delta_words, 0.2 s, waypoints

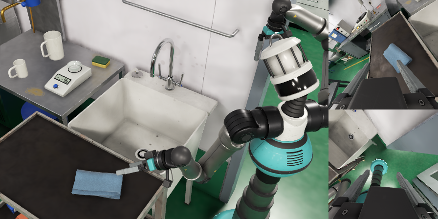R 464 785 1190, 0 100 0, 97 0 24, 80. L -94 1005 756, -83 53 15, 45 50 74, 80. Camera 2072, 3 68 73, 100 -4 0

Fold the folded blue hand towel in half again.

done
